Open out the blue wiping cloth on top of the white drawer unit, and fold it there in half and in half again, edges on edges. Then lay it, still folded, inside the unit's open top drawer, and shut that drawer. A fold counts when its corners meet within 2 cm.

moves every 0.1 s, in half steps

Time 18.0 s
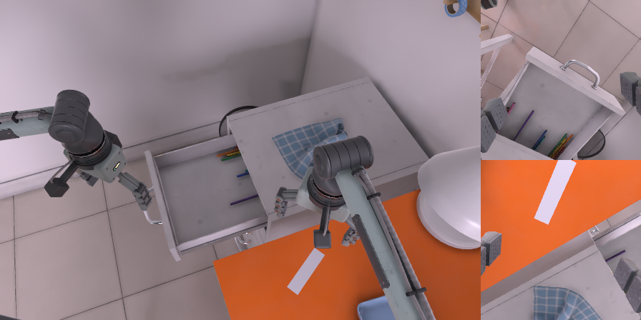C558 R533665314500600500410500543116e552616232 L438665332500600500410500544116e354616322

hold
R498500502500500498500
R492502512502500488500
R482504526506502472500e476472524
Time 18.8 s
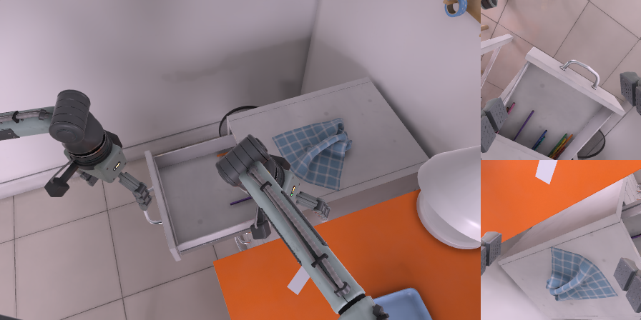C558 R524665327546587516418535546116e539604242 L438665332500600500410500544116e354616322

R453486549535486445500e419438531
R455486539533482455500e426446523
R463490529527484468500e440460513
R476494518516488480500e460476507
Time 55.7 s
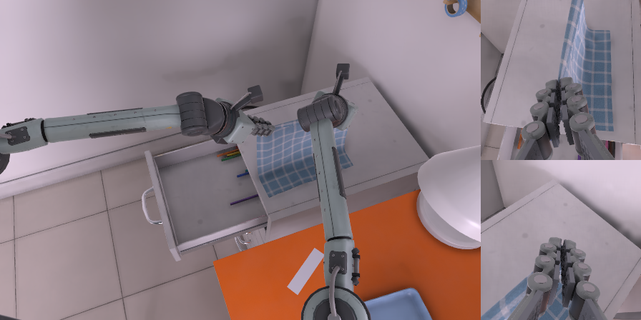C558 R561669392545563564582500442002e530633268 L513668376557571541559500419002e397617325

R475574566518486488500 L473576570
R485546540512492492500 L481548542
L492518514
R502496500502498498500
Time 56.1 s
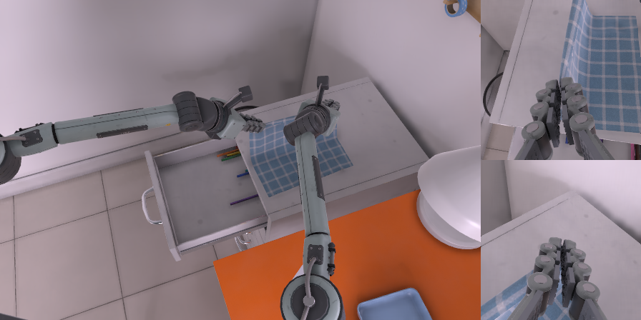C558 R557679401544555571585500447002e525641272 L509678385557571541559499419002e396624328

hold
R502502500
hold
hold
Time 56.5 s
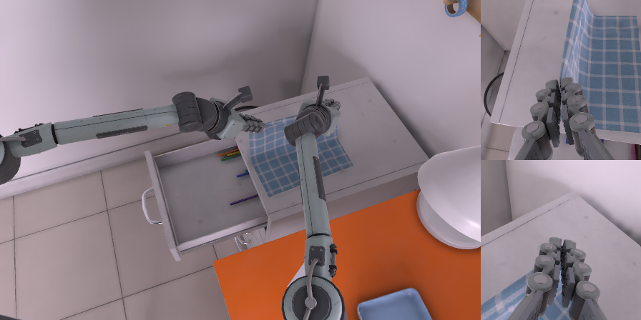C558 R557679401544554572585500448002e526641272 L509678385557571542559500419002e396624328

L500500500
hold
hold
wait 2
R516518474494500504500 L517514464e510484492
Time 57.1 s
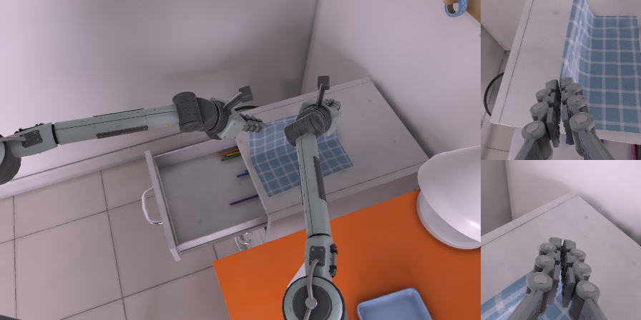C558 R557679400543555571585500448002e526641272 L510679385557571542559499420002e396624328

R531534449488500508500e549488463 L535530429
R537542435488502508500e557488455 L541540419
R531548437488500508500 L531546427
R529558443486500508500 L527556434
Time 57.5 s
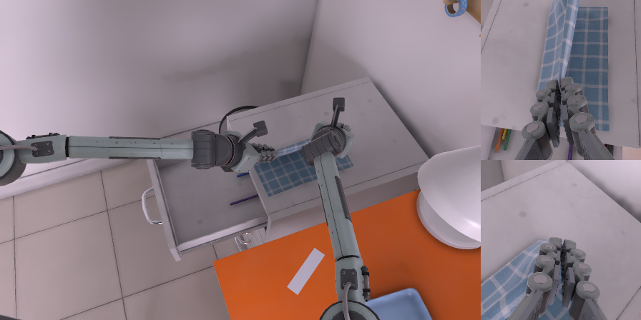C558 R565689387540564566585500448002e537640263 L517688368557571542559500419002e401621326

R525562448488500506500 L523562442500500500500
R517564458490500506500 L517566454
R517564466492500506500 L513564466
R512558478494500504500 L510558474
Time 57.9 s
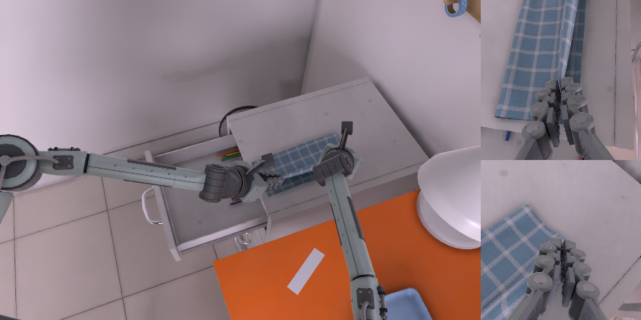C558 R568702378537569562585500448002e543644257 L521702359557570542559500420002e407625325

R506548486494500502500 L506546484e516518500
R504528492 L502528492e510510500
hold
hold
hold
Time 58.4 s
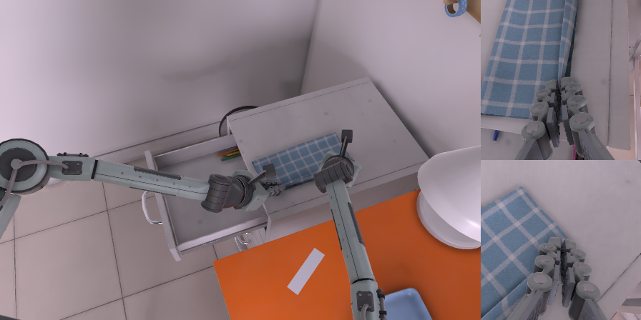C558 R569707377537571560585500448002e544646257 L522707357557570542559500419002e410628326

R494472514 L494470514
R488442526 L488442528
R485432532 L483434534
R487444532 L487444532
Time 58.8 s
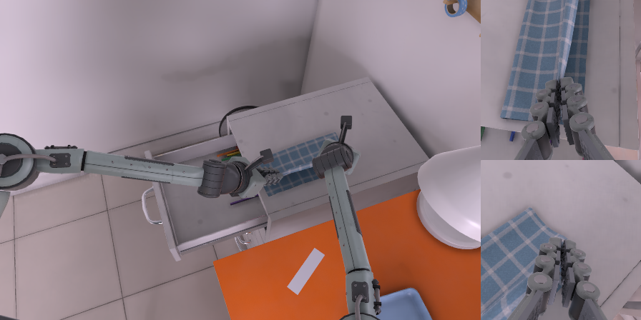C558 R567697381537571560585500448002e540643260 L520697362557570542559500419002e406624326

R490466526 L492466524
L496486512
R504512496 L502512496e506498498
R508534484 L506532484e514506498
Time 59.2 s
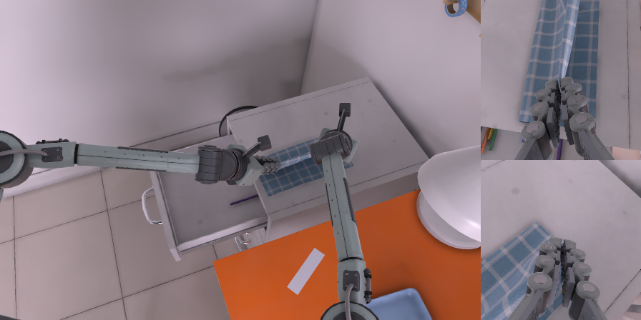C558 R566694384537571560585500448002e538642263 L519694365557571542559500419002e405622325

R508548478 L508546476e518512498
R510552478 L510552476
R508546482 L508546482
R506538488 L504538488
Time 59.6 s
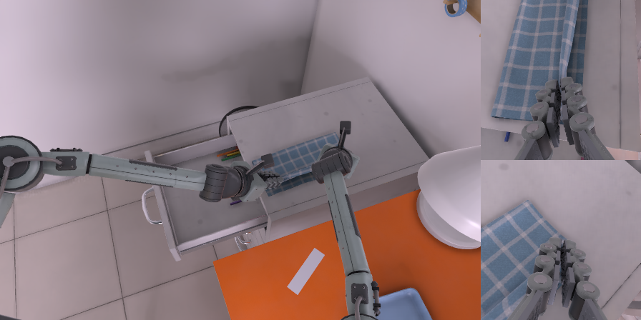C558 R568704380537571560585500448002e542646259 L521704360557571542559500420002e408626326

R502522492 L502522492
R502508498
R500500500
hold
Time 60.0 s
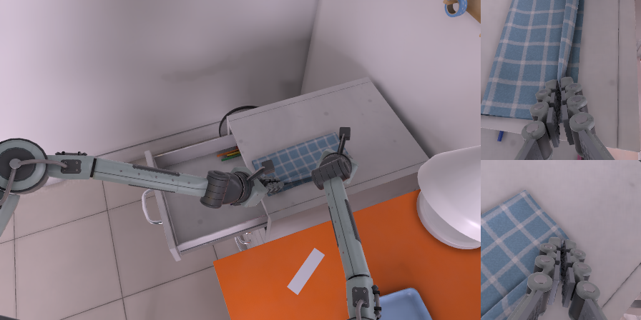C558 R568707379537571560585500448002e542647258 L521707359557570542559500419002e409628326

hold
R500500500500500500523 L500500500500500500522
hold
hold
hold
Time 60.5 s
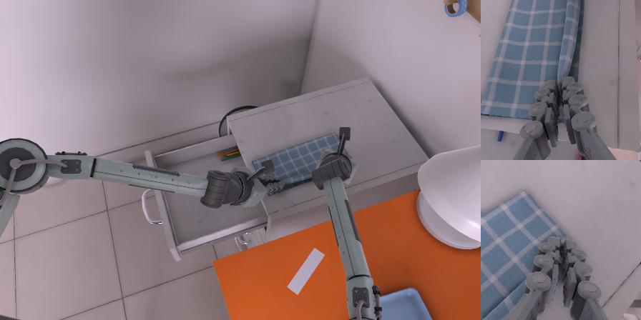C558 R568707378537571560585500448008e543647258 L521707359557570542559500419009e409628326

hold
hold
R500496500 L500496500
R500474500 L500474500
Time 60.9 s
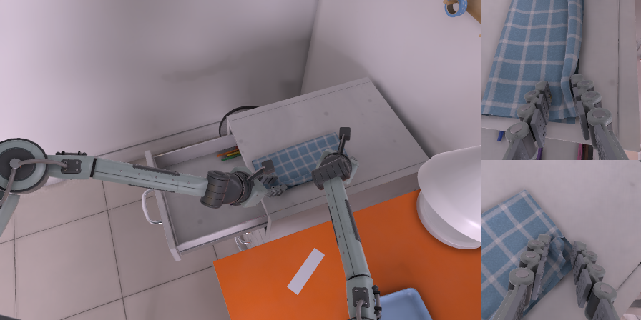C558 R568707379537571560585500448025e543647258 L521707359557571542559500419024e409628326

R500448500 L500448500
R498436500 L500436500e490464492
R500442500 L498442500e492464490
R500466500 L500464500
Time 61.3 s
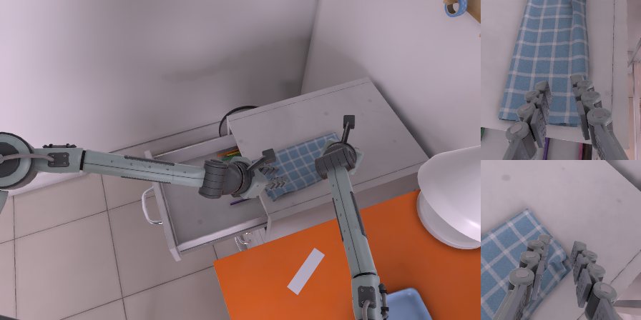C558 R568695379537571560585500448025e543642257 L521695359557570542559500419024e407621324

hold
hold
hold
R490508496494510506509 L506512498500504500513
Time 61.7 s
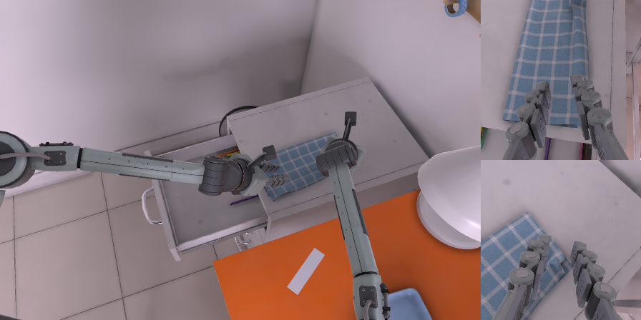C558 R568693379537571560585500448025e543641257 L521693359557571542559500419024e407620324

R480520490488520510500 L512526496500508500500
R474524488484524512500 L514532494500508500500
R478524488484524512500 L514530494500508500500
R478524490488522512500 L512528494500508500500
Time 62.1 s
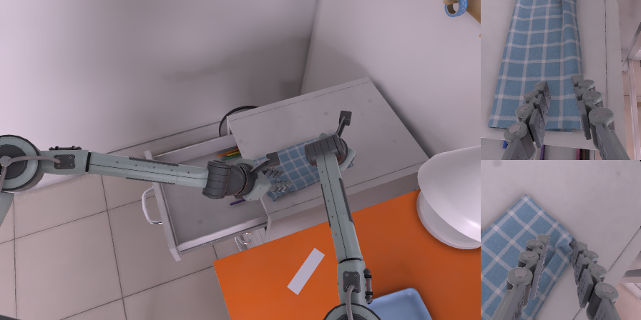C558 R563698376539580546576501435031e537641263 L524699358559571538554500416031e409625325

R482526490490518510500 L510528494500508500500
R488526492492514506500 L508526494
R492528496494510504500 L506524498500502500500
R496530496 L502524500500502500500
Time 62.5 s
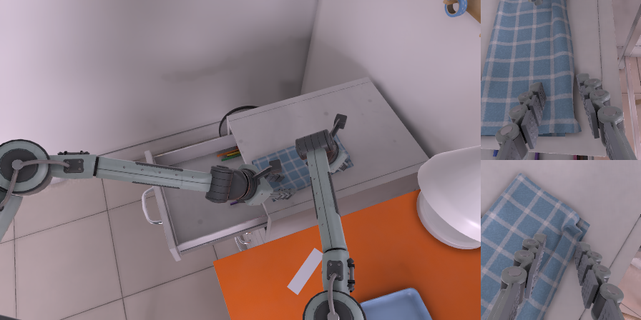C558 R560704374539584536568500426034e532644267 L526705357561571536551500414037e410629325

R500528498 L500522498
R500516498 L500512498
hold
R500500500
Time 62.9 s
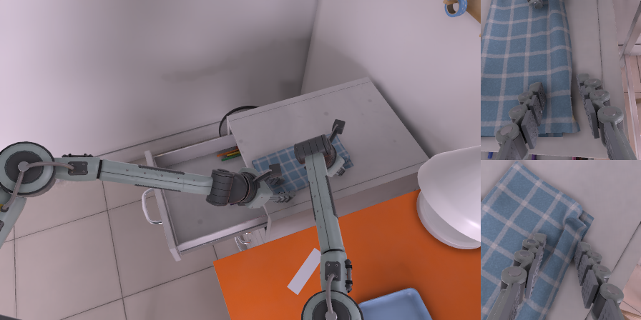C558 R560708374539585536567500426034e532646267 L526708357561571536551500414037e411631326

L500500500
R500500500498500500466 L500500500500500500462
hold
R500500500500500500500
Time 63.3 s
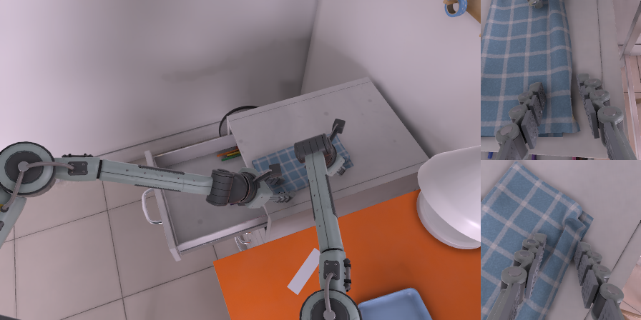C558 R560708374539585535567500426034e532646268 L526708357561571536551500414037e411631326

hold
hold
hold
hold
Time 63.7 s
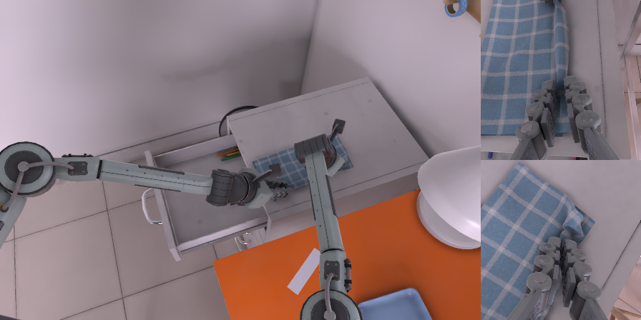C558 R560708374539585536567500426002e532646268 L526708357561571536551500414003e411631326

hold
hold
hold
R500498502 L500498502
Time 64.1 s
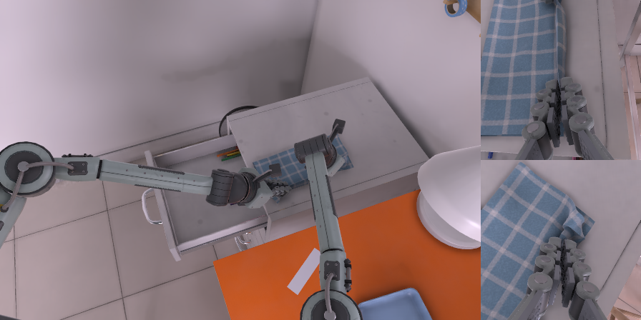C558 R560708374539585536567500426002e532646268 L526708357561571536551500414002e411631326

R496486508 L496486508e498486498
R492472516 L492470518
R490464522 L490464526
R487466530 L487466532
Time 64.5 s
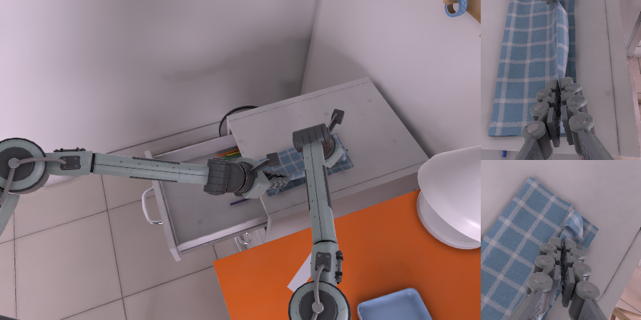C558 R558702378539585536567500426002e528644271 L524702361561571536551500414002e409628326

R487468536 L485470536
R485472538 L485472538
R490484524 L490484526
hold
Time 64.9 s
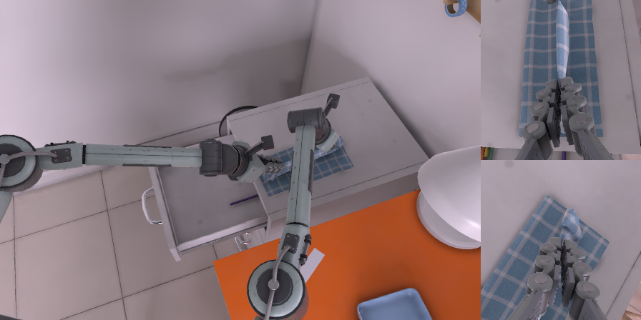C558 R556697384539585535567500426002e514645279 L522697367561571535550500414002e406627327

hold
L500498500
hold
hold
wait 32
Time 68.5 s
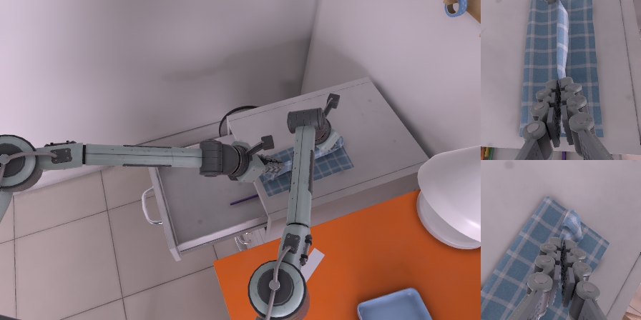C558 R556697384539585536567500426002e514645279 L522697367561571536551500414002e405627327

R494482514508494492500 L494484518500498500500
R483464530516486484500 L487466534500496500500
R479458534518484484500 L483456542500496500500
R479462534518484484500 L481460542500496500500
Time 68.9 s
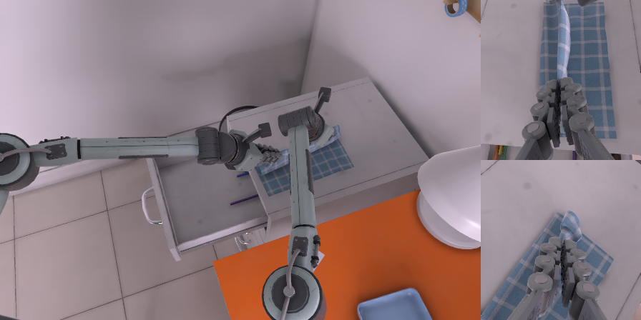C558 R553691389543577546573500432002e519642276 L519691373560571537552500415002e403627327

R481464536520484484500 L483462544500496498500
R481464538520482486500 L483464544500494500500
R479468540518482486500 L481466546500494500500
R481472538516484488500 L483470544500494500500
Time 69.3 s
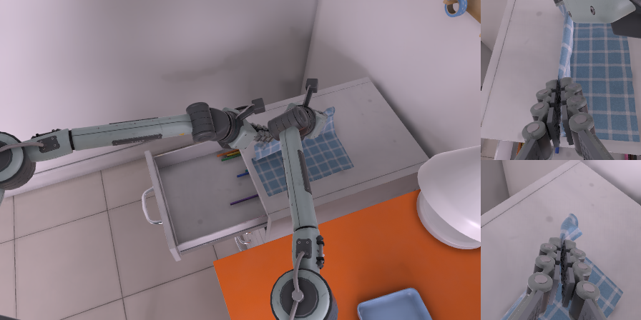C558 R549683397545565562581500441002e522639274 L516683383559571539555500417002e401627328

R486482524510490492500 L490482528
R496494508
L500500500
hold
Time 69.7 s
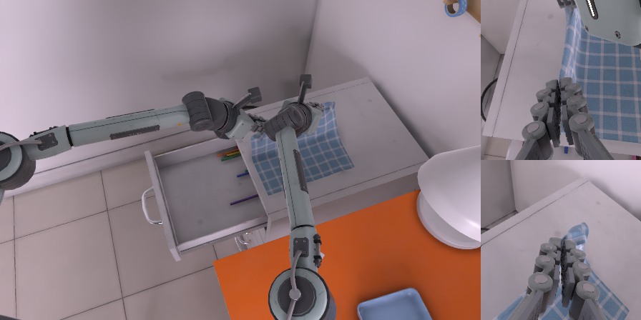C558 R547681400544560567583500445002e521639274 L514681387558571540557500418002e401627328

hold
hold
hold
hold
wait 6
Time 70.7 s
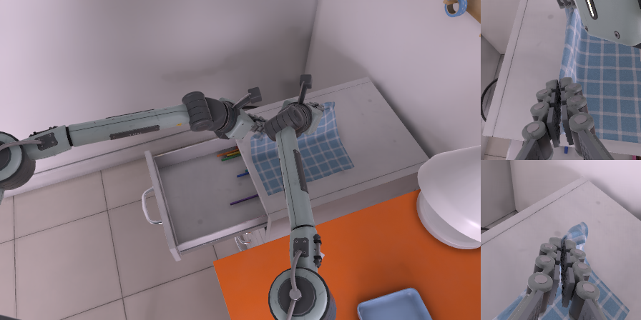C558 R547681400544560566583500445002e521639274 L514681386558571540557500418002e401627328

R500524506498500502500 L496524510
R500548510494500504500 L496550514
R504560498490504506500 L502560500
R512550476490508508500 L510550476
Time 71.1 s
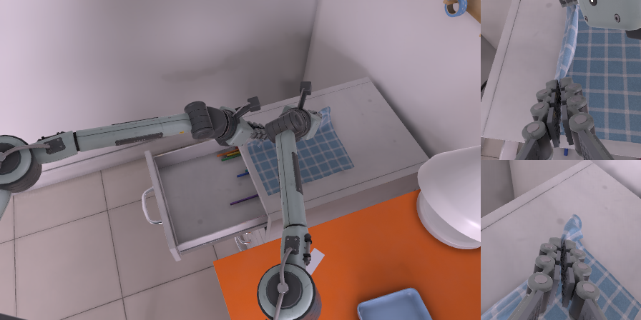C558 R548691400543565562582500443002e517644277 L514691387558571540557499418002e402631329

R519536456488512510500 L519538454502502500500e512494496
R525534446486516512500 L523534444500504500500e514484492
R527530442484518512500 L525530438500506500500
R531526439482518514500 L529528437500508500500
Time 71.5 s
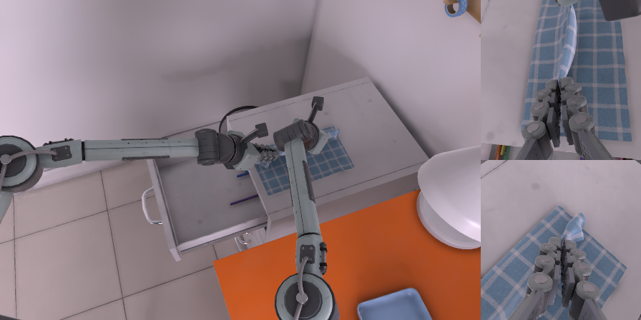C558 R554698388544575550575500434002e524644274 L519698374560570538554500416002e405629327

R535528443482516516500e520496484 L533530441498508500500
R535530451486510514500e522498486 L531532449498506500500
R521520470492506508500 L519522468
hold
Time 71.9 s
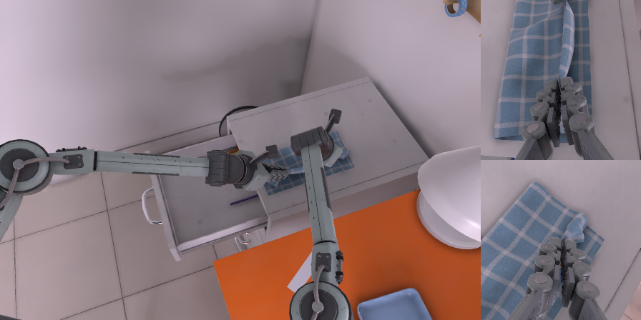C558 R559703380541582540570500429002e528644270 L524703366561570536551500414002e409629326

hold
hold
hold
R500500500
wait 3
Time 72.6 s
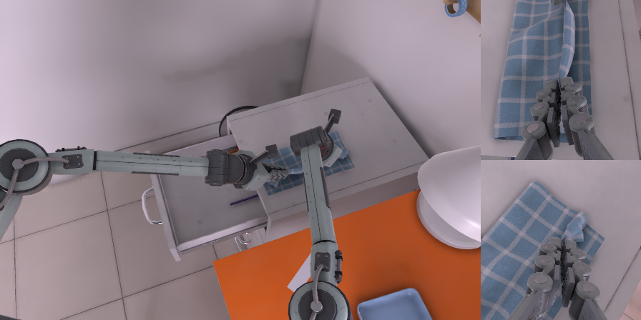C558 R559703380541582540570500429002e528644271 L524703366561571536551499414002e409629326

R518498494500504500500 L518498498
R534496489500508500500 L532496497
R528506488498506502500 L522506494
R506514492 L504514494
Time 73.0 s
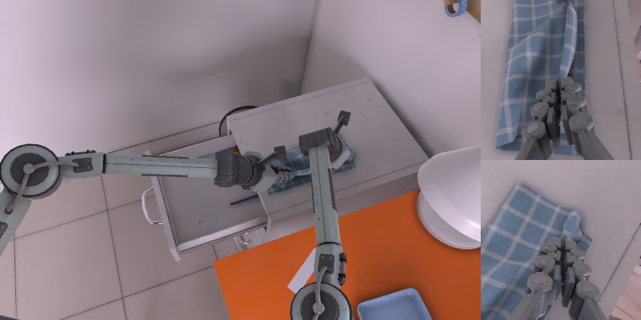C558 R564704378542583538567500426002e529644270 L528704365561571536551499414002e413631325

R490518496498500502500 L492518494
R486516496496500504500 L486516494
R484510498496500504500 L482510494
R484506500496500504500 L484506496
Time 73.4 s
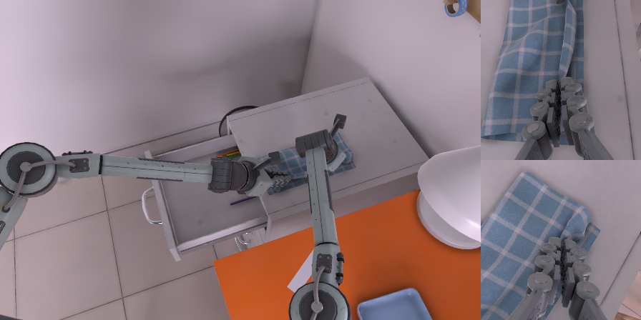C558 R561706377540584536567500426002e529645270 L526707363561570536551499414002e411631326

L492504496
R496502500
hold
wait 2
L500500500
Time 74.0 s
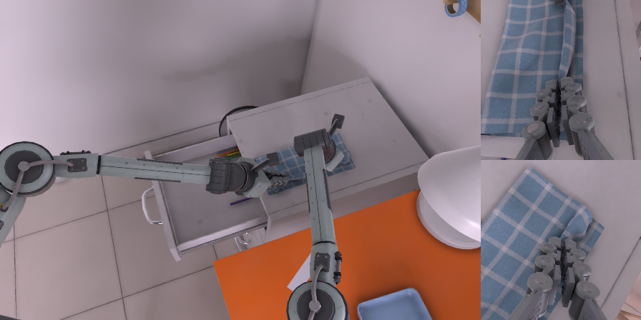C558 R560707377539585536568500426002e528646271 L525707363561571536551499414002e410631326

hold
hold
R498500508
R496502518498500502500
R492504522
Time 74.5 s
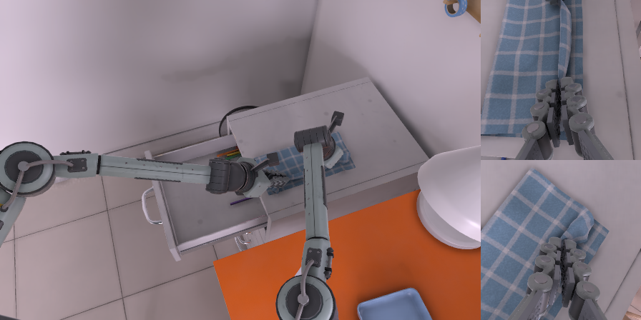C558 R559707379538586535568500426002e524647274 L525707363561571536551499414002e410631326

R494502518
R496500510
hold
hold
hold
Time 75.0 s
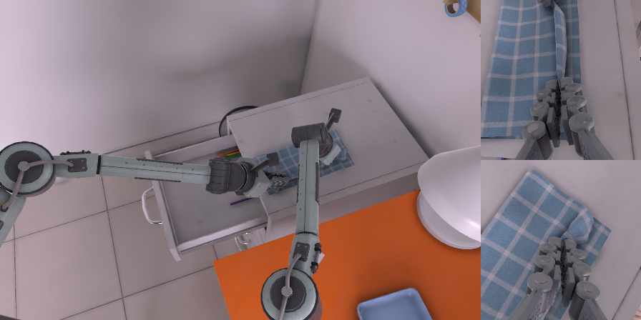C558 R558707381538586535568500426002e519649277 L525707363561570536551499414002e410631326

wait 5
R500500500500500500523 L500500500500500500523
hold
hold
hold
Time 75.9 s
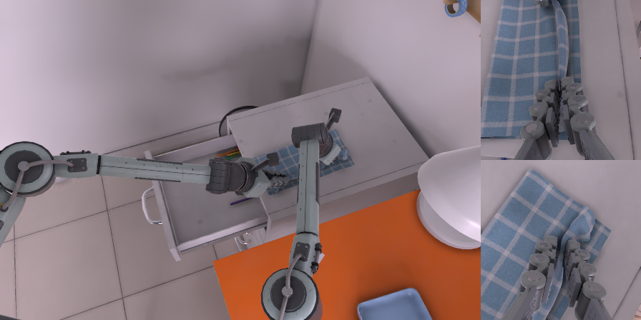C558 R558707381538586535568500426016e519649277 L525707363561571536551499414006e410631326

hold
hold
hold
hold
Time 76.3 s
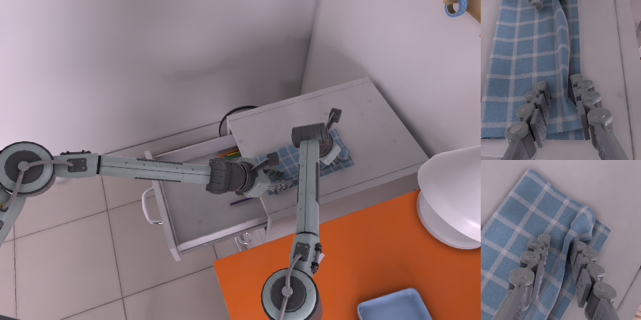C558 R558707381538586535568500426025e519649277 L525707363561571536551499414025e410631326

R504488500502496498500 L500486500
R510470498508488494500 L500464500
R516454494512484490500 L500446500
R518452492512482488500 L500442500
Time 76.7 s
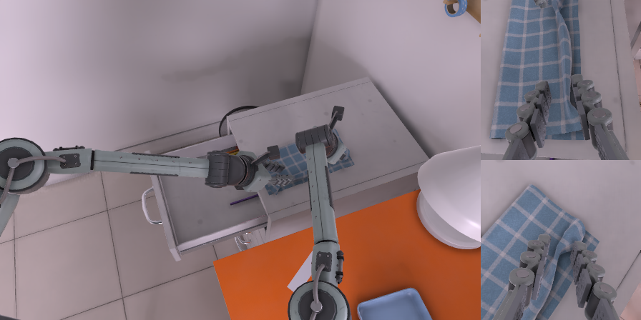C558 R561700381540581543574500433025e528644271 L525698363561570536551499414025e409628326

R512464496508486492500 L500456500e496474494
R506484498 L500482500
R500498500500498500500 L500498500
R500502500
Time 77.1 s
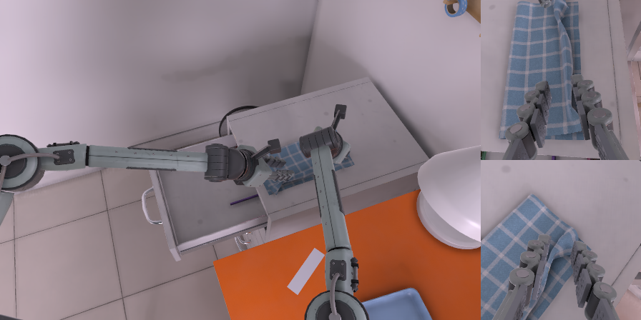C558 R562697380539579547577500436025e533641266 L525695363561571536551499414025e408624325

hold
R500506502504506498483
R500518506508518492500 L500500500
R498520506508518492500
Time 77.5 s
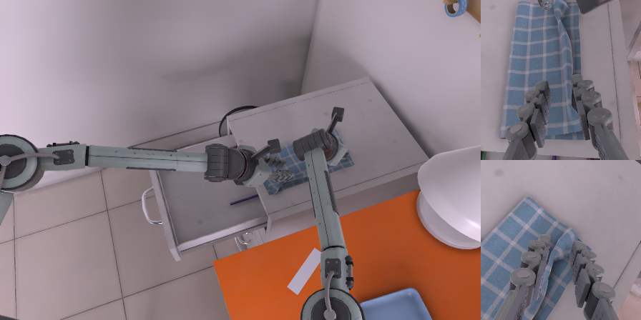C558 R562699381546576547572500430019e532641267 L525694363561571536551499414025e408624325

R496510504504510496500
R502500500502504498500
R500500500
hold
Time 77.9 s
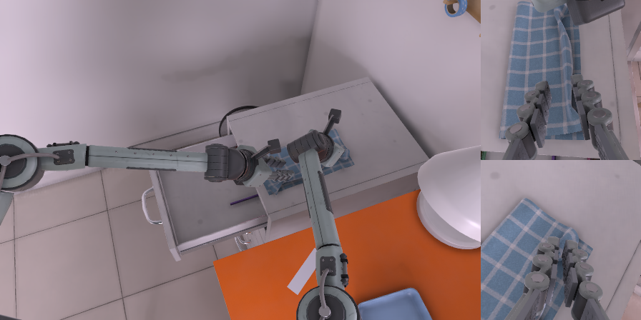C558 R562700381548574547570500428006e531642268 L525694363561571536551499414025e408624325

hold
hold
R516504520500502498500 L494502516500498500500
R529508541502506498500 L487504532500494500500
R525518532 L481506540500492500500
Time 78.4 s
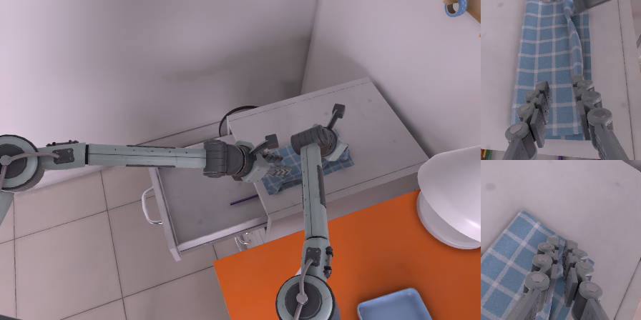C558 R566701386550574546568500427006e524646273 L523695368560571537553499415025e408625325

R516522508502502498500 L481506540500492500500
R512522492 L485502532500492500500
R508522488
R508518488 L500500502
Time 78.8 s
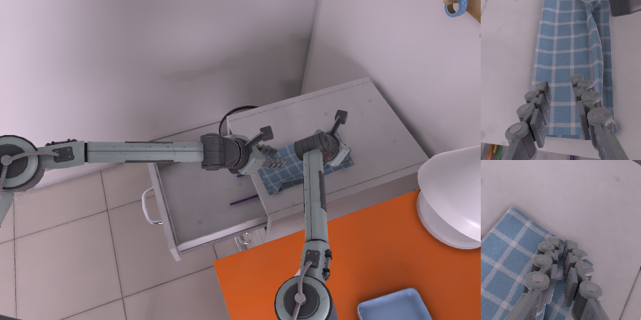C558 R568706385550573546568500426006e524649274 L521696373559571540557499418025e407627326

R508514490
R504512494
R502510496 L500500500
R500508498
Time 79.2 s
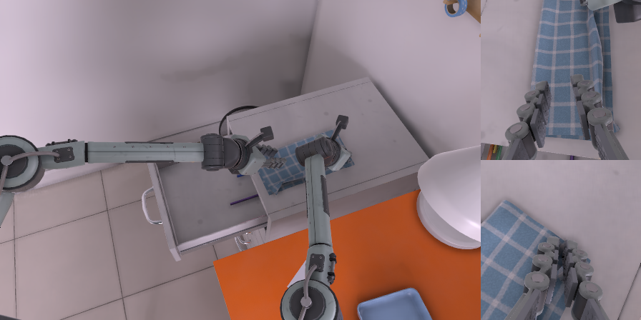C558 R569708384551573546568500426006e526650272 L521696373559571540557499418025e407627326

hold
hold
hold
R498486500
R494464500
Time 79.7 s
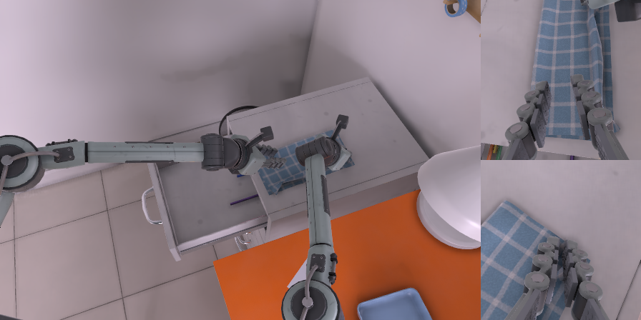C558 R569706384551573546568500426006e526649272 L521696373559571540557499418025e407627326

R476450510498494502500
R450452521496486506500
R452466519496486504500
R476486510498492502500
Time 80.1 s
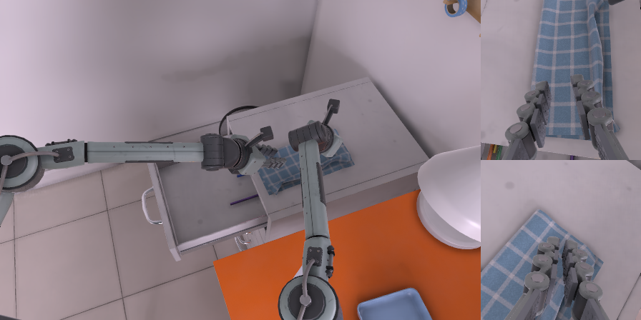C558 R560698387545575548573500432006e525644273 L521696373559571540557499418025e407626326

hold
R502502500
hold
R488516498496502502500
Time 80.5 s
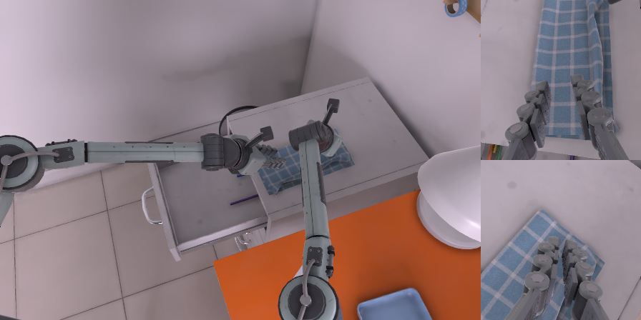C558 R560698387544576548574500432006e525644273 L521696373559571540557499418025e407626326

R466542495492506506500
R464550493494506506500
R482538490
R500518486
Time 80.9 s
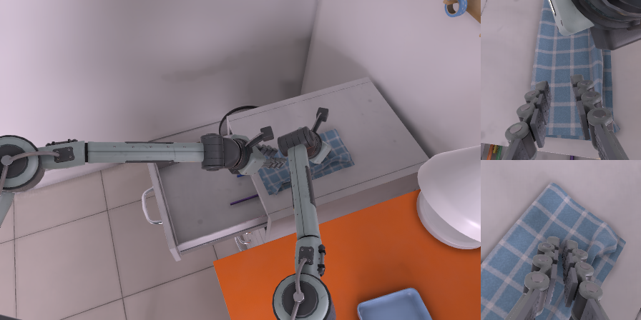C558 R555707385543579544571500430006e523647274 L521696373559571540557499418025e407627326

R508508480
R514502478
R516500476
R510500482
